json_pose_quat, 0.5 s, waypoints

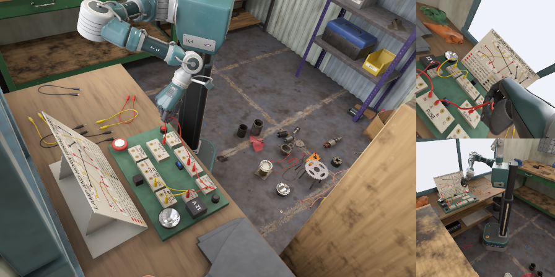R 442 0 993, 0 0 -100, 88 -48 0, 0, tips 17 42 107, 20 51 108, 6 45 63, -10 43 56, -22 42 51. Base. Camera 1211 182 1791, -67 -3 -74, -19 97 14
{"arm": {"position": [0.442, 0.000, 0.993], "rotation": [0.000, 0.859, 0.512, 0.001], "gripper": 0.000, "thumb": [0.017, 0.042, 0.107], "index": [0.020, 0.051, 0.108], "middle": [0.006, 0.045, 0.063], "ring": [-0.010, 0.043, 0.056], "little": [-0.022, 0.042, 0.051]}, "base": [0.000, 0.000, 0.000]}

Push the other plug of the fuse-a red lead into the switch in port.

{"arm": {"position": [0.441, 0.007, 0.970], "rotation": [0.000, 0.867, 0.499, 0.000], "thumb": [0.019, 0.053, 0.100], "index": [0.021, 0.040, 0.101], "ring": [-0.011, 0.043, 0.056], "little": [-0.021, 0.041, 0.051]}}
